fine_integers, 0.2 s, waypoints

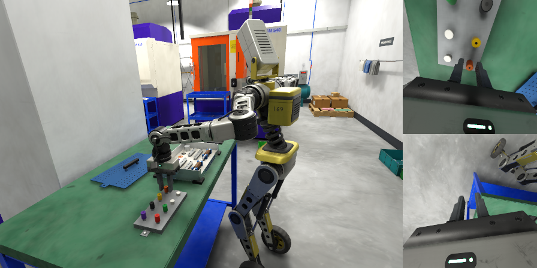R 300 -385 147, 0 0 -100, -68 73 0, 24. L 169 608 41, 0 0 -100, 95 32 0, 28. Base. Camera -376 1051 478, 60 -74 -32, -79 -61 -5
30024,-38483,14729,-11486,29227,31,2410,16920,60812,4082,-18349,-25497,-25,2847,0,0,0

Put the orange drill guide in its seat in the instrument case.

30019,-38483,14723,-11488,29228,32,2410,16922,60808,4081,-18347,-25502,-20,0,2,2,-2
